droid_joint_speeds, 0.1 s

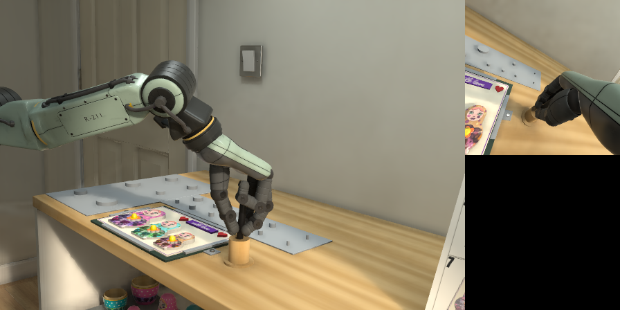R joints 78 43 64 23 -77 -39, 322 -693 869, 1 -1 -100, 78 -63 2, 0, tips 20 48 148, 30 66 150, 8 66 150, -13 52 67. Torso joints 593. Camera -414 -1090 1140, 86 48 -18, 49 -87 3

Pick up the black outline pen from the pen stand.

[0.03, -0.06, 0.08, 0.09, 0.05, -0.03, 1.00, 0.000, 0.000, 0.000, 0.000, 0.000, 0.000, 0.000, 0.000, 0.000, 0.000, 0.000, 0.000, 0.000]
